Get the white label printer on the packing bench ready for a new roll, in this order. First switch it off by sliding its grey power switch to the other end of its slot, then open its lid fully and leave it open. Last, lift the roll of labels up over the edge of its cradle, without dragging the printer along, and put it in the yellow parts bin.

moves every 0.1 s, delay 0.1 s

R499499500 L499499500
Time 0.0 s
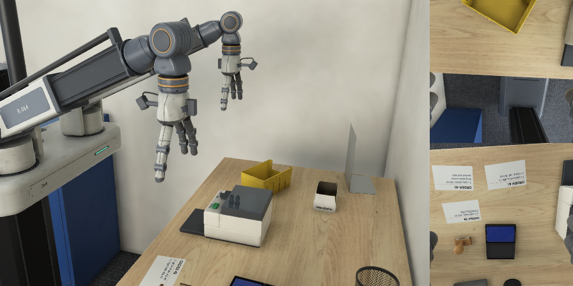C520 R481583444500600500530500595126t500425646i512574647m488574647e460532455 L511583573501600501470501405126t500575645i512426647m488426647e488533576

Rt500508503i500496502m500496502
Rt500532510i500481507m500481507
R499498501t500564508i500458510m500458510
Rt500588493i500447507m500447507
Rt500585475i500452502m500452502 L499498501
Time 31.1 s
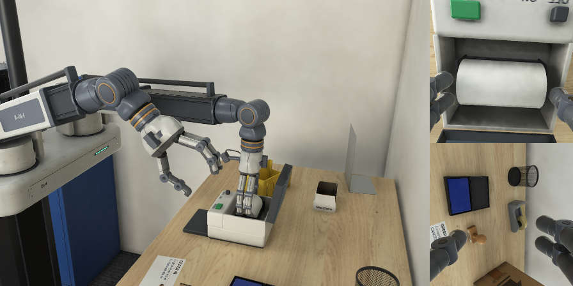C520 R493589436568570478567429479070t500456645i512543647m488543647e431554463 L523634498499600499530501595097t500558646i512443647m488443647e503574512

hold
hold
Lt500493500i500504500m500504500
hold
Li500504500m500504500
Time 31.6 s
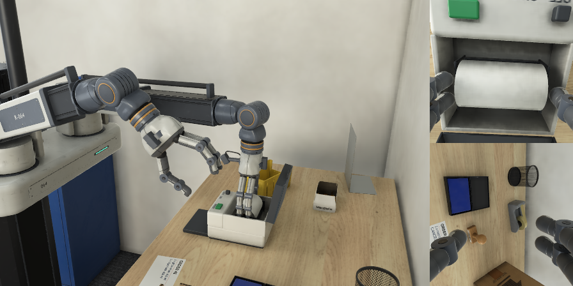C520 R493589436568570478567429479070t500456645i512543647m488543647e431554463 L523635498499600499530501595097t500558645i512444647m488444647e503575512

Li500504500m500504500
Lt500504500i500504500m500504500
Lt500503500i500499500m500499500
Lt500495500i500504500m500504500
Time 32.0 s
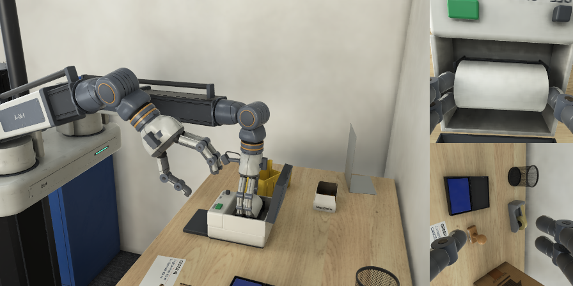C520 R493589436568570478567429479070t500456645i512543647m488543647e431554463 L523635498499600499530501595088t500554645i512448647m488448647e503575512

Lt500484500i500511500m500511500
Lt500479500i500515500m500515500
Li500515500m500515500
Lt500481499i500516499m500516499
hold
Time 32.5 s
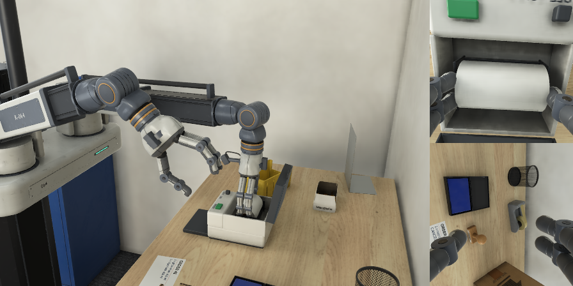C520 R493589436568570478567429479070t500456645i512543647m488543647e431554463 L523635498499600499530501595084t500552646i512451647m488451647e503575512

hold
Lt500480499i500515500m500515500
hold
L499498501
L499497501
L499495500
L499493500
L499491501
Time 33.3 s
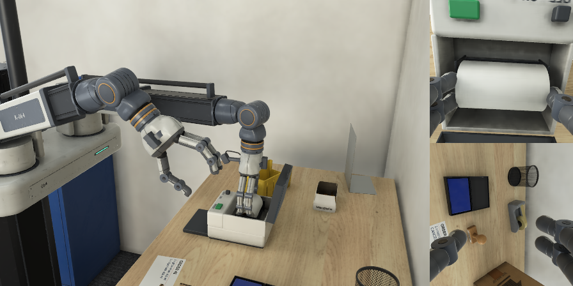C520 R493589436568570478567429479070t500456645i512543647m488543647e431554463 L523634497499600499530501595085t500552646i512450647m488450647e503575512

L499491501
L499489501
L499488501
L499490501
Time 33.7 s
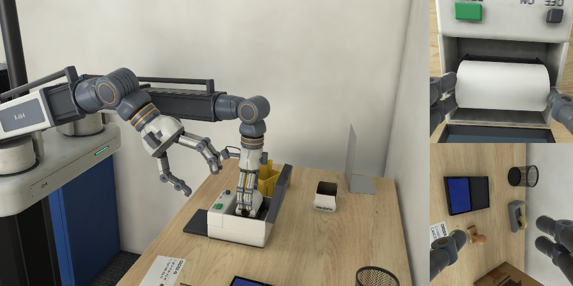C520 R493589436568570478567429479070t500456645i512543647m488543647e431554463 L523631498499600499530501595085t500552646i512450647m488450647e503572512

hold
L499497501
hold
hold
L499494501
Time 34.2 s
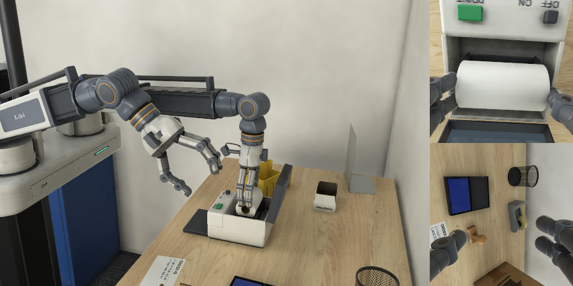C520 R493589436568570478567429479070t500456645i512543647m488543647e431554463 L523629498499600499530501595085t500552646i512450647m488450647e503570512

L499489501
L499486500
L499485501
L499485502
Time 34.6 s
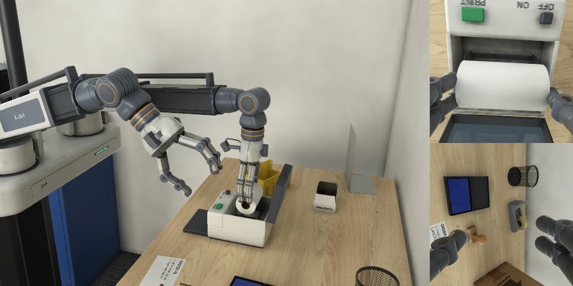C520 R493589436568570478567429479070t500456645i512543647m488543647e431554463 L523625498499600499530501595085t500552646i512450647m488450647e503567512

L500486505
L500488508
L501489512
L503490515
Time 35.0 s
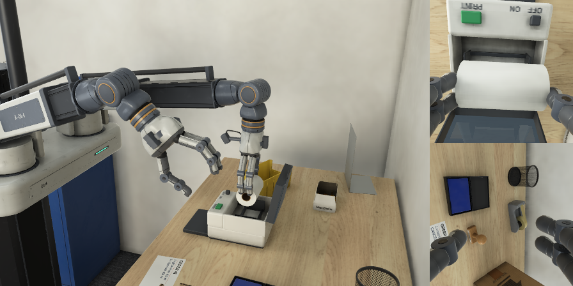C520 R493589436568570478567429479070t500456645i512543647m488543647e431554463 L523620500499600499530501595085t500552646i512450647m488450647e503563514

L504490517500501500500
L505491519500502500500
L506492522500503500500
L508494525500503500500
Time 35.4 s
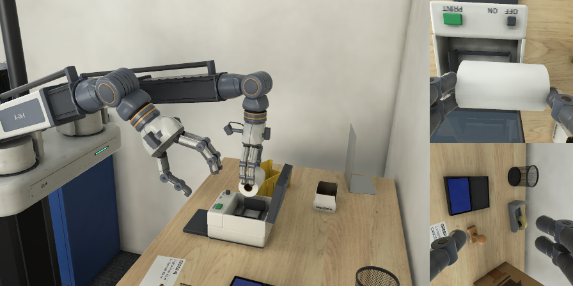C520 R493589436568570478567429479070t500456645i512543647m488543647e431554463 L525617507499600499532501595085t500552646i512450647m488450647e504560520

L508495526500504500500
L508495527500505499500
L507495528500506499500
L507496530501506500500
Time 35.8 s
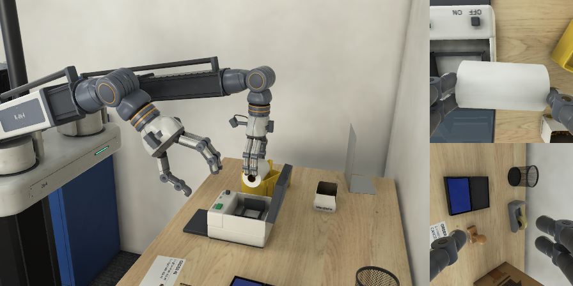C520 R493589436568570478567429479070t500456645i512543647m488543647e431554463 L529616519499600499538501592085t500552646i512451647m488450647e507559529

L508497531501507500500
L509498532500507500500
L509498533500507500500
L509499532500507500500
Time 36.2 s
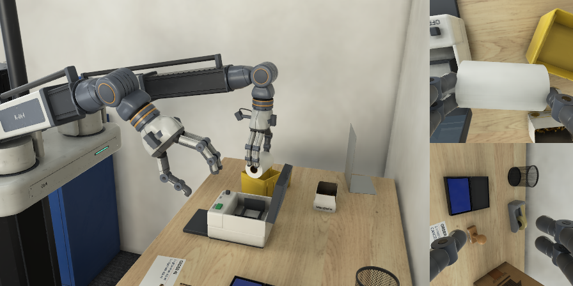C520 R493589436568570478567429479070t500456645i512543647m488543647e431554463 L532615532499600499547501588085t500552646i512451647m488450647e510558540

L509500531500507500500
L509501530500507500500
L508501529500507499500
L508501529501507499500
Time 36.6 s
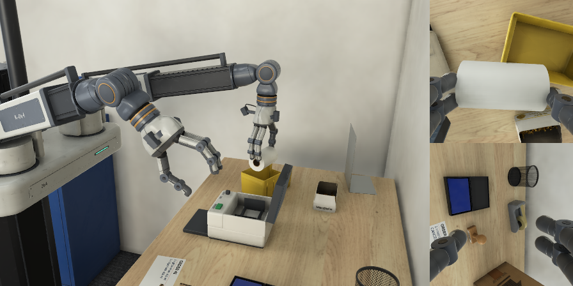C520 R493589436568570478567429479070t500456645i512543647m488543647e431554463 L537616547499600499558501582085t500552646i512451647m488450647e514559555

L507501528501507500500
L506502526500506500500
L506503524500505500500
L506504520500504500500
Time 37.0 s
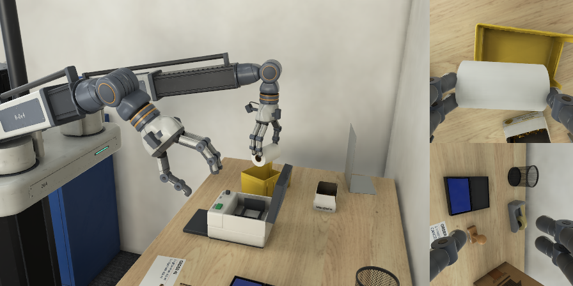C520 R493589436568570478567429479070t500456645i512543647m488543647e431554463 L540618558499600499565501576085t500552646i512451647m488450647e516560562

L506505518500504500500
L505507516500503500500
L503509513500502500500
L502511508
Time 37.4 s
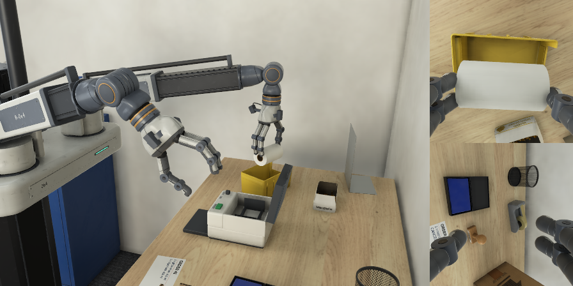C520 R493589436568570478567429479070t500456645i512543647m488543647e431554463 L542622566498600499569502573085t500552646i512451647m488450647e519564570

L501510504
L500506502
hold
hold
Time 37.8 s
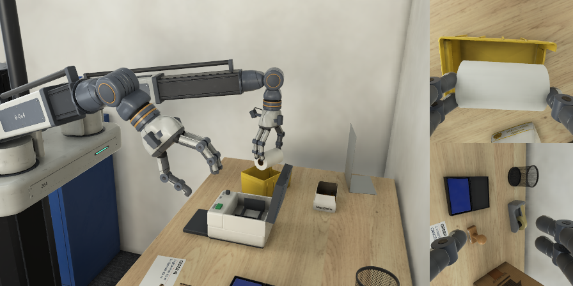C520 R493589436568570478567429479070t500456645i512543647m488543647e431554463 L543625567499600499569501573085t500552646i512451647m488450647e519567571

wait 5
L498502499
L498507499
L498511499
L499512500
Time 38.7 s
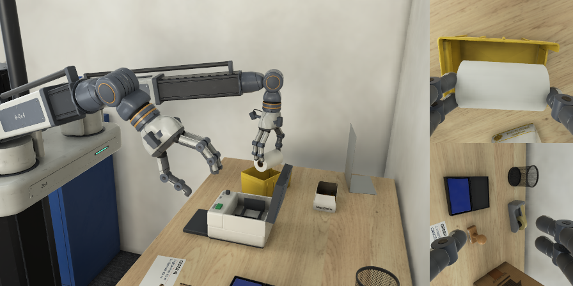C520 R493589436568570478567429479070t500456645i512543647m488543647e431554463 L543628566499600499569501573085t500552646i512451647m488450647e519570571

L499514500
L499516501
L499516501
L499515501
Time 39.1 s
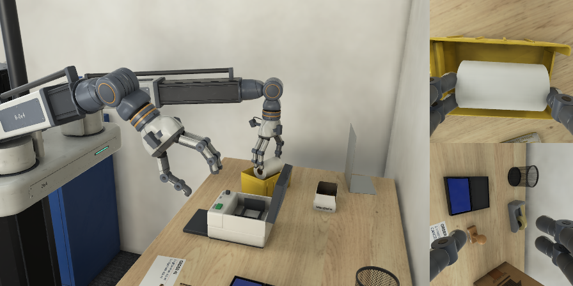C520 R493589436568570478567429479070t500456645i512543647m488543647e431554463 L543635566499600499569501573085t500552646i512451647m488450647e519576571

L499513500
L499511500
L499510500
L499508501
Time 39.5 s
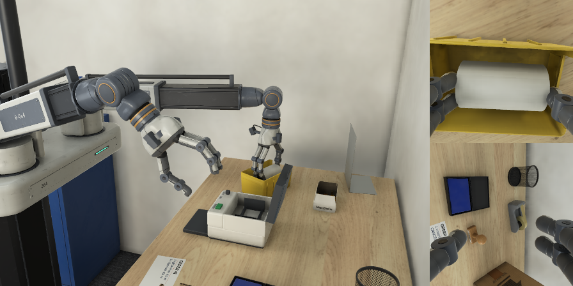C520 R493589436568570478567429479070t500456645i512543647m488543647e431554463 L543641566499600499569501573085t500552646i512451647m488450647e519580571

L499505501
L499503500
L499502500
L498501500
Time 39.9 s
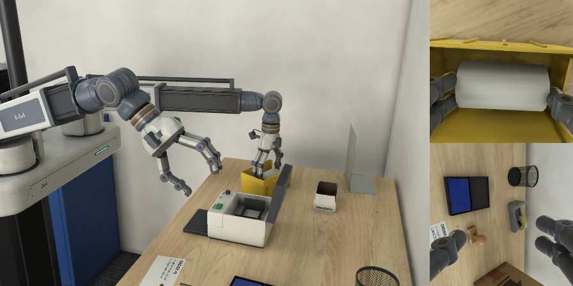C520 R493589436568570478567429479070t500456645i512543647m488543647e431554463 L543645566499600499569501573085t500552646i512451647m488450647e519583571

hold
hold
hold
L499499500t500490500i500508500m500508500
L499500500t500499500i500500501m500500501
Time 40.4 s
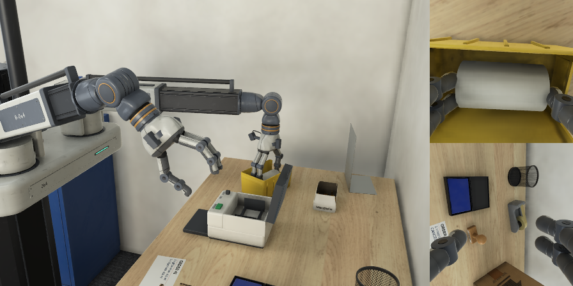C520 R493589436568570478567429479070t500456645i512543647m488543647e431554463 L543645566499600499569501573085t500552646i512451647m488450647e519584571

Lt500502500i500498500m500498500
Lt500503500i500497500m500497500
Lt500504500i500497500m500497500
Lt500504500i500496500m500496500
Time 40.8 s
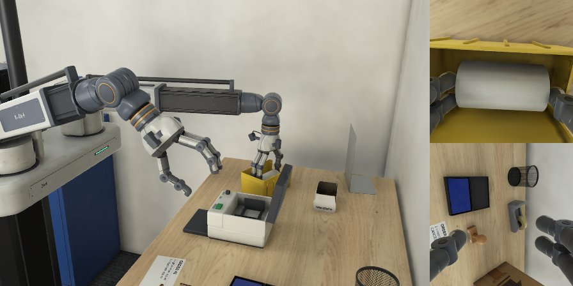C520 R493589436568570478567429479070t500456645i512543647m488543647e431554463 L543645566499600499569501573090t500555646i512448647m488448647e519584570

Lt500502500
hold
L499498501t500502500i500497500m500497500
Lt500502500
L500497502
L500496501
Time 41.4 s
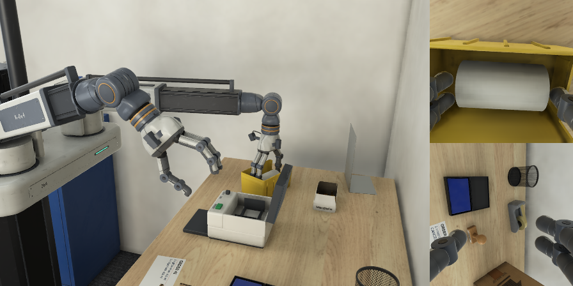C520 R493589436568570478567429479070t500456645i512543647m488543647e431554463 L543645566499600499569501573099t500559646i512443647m488443647e519584571

L500495500
L499494500
L499491500
L500488500
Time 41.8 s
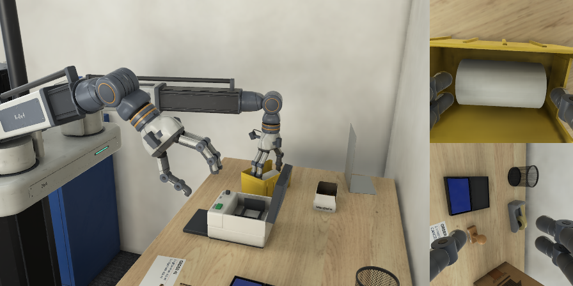C520 R493589436568570478567429479070t500456645i512543647m488543647e431554463 L543644566499600499569501573100t500559646i512443647m488443647e519583571

L500485500
L499481500
L498479501
L498477501
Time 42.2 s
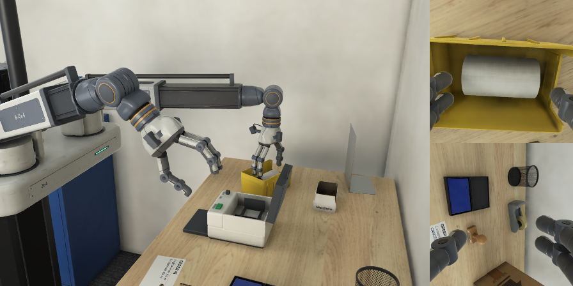C520 R493589436568570478567429479070t500456645i512543647m488543647e431554463 L543638566499600499569501573100t500559646i512443647m488443647e519578571

L498480501
L499489500
L499496500
hold
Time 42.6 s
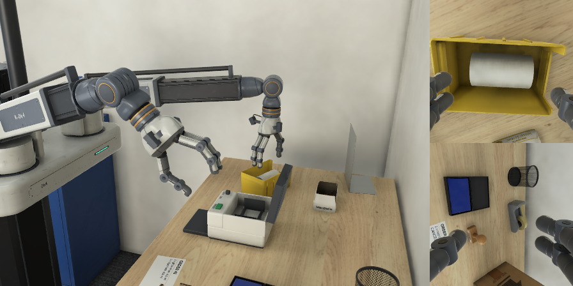C520 R493589436568570478567429479070t500456645i512543647m488543647e431554463 L543631566499600499569501573100t500559646i512443647m488443647e519572571

hold
L498488501t500506500i500493500m500493500
L496476501t500515500i500485500m500485500
L493470502t500511501i500488500m500488500
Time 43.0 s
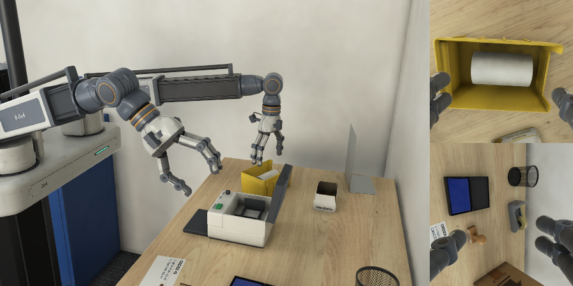C520 R493589436568570478567429479070t500456645i512543647m488543647e431554463 L542626567499600499569501573114t500566646i512435647m488435647e518568571

L490469503i500491499m500491499
L486468504t500504499
L483468504t500503499
L482469505
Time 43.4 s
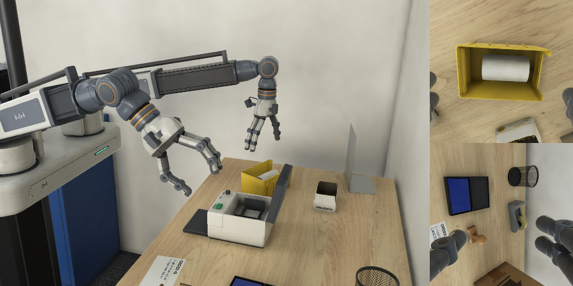C520 R493589436568570478567429479070t500456645i512543647m488543647e431554463 L537613568499600499569501573126t500574646i512427647m488427647e513557572

L482471506
L484474506
L485477505
L487482504
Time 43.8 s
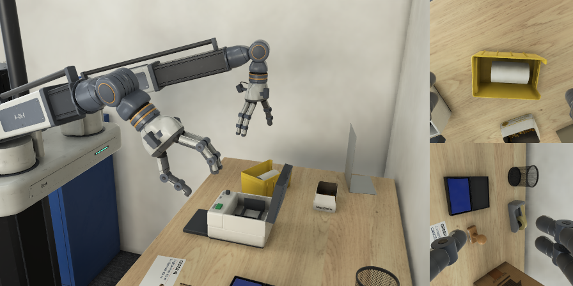C520 R493589436568570478567429479070t500456645i512543647m488543647e431554463 L531603570499600499569501573126t500575645i512427647m488427646e508549573

L490486504
L494492503
hold
L499499500
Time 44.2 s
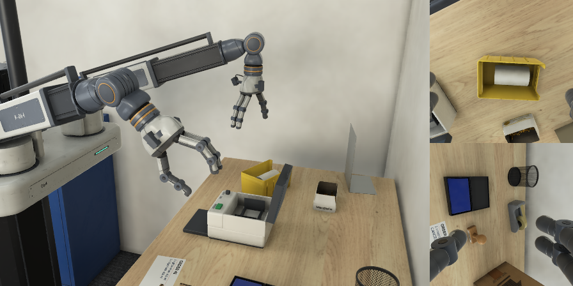C520 R493589436568570478567429479070t500456645i512543647m488543647e431554463 L527599571499600499569501573126t500575645i512427647m488427646e504545575

hold
hold
hold
hold
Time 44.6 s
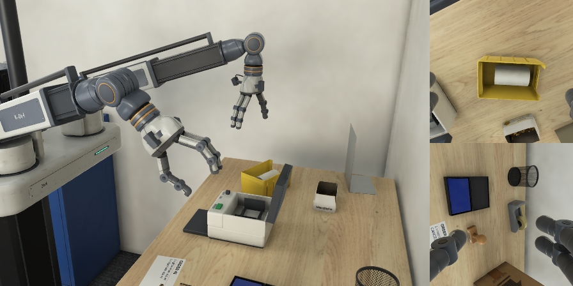C520 R493589436568570478567429479070t500456645i512543647m488543647e431554463 L527599571499600499569501573126t500575645i512427647m488427646e504545575

hold
hold
hold
hold
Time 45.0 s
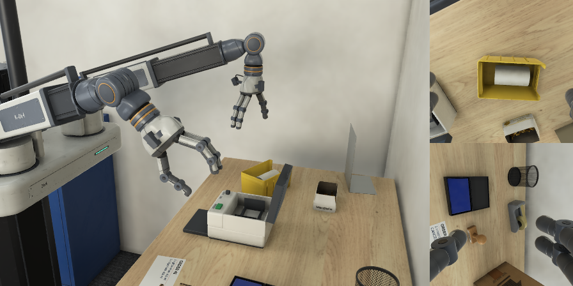C520 R493589436568570478567429479070t500456645i512543647m488543647e431554463 L527599571499600499569501573126t500575645i512427647m488427646e505545575

done
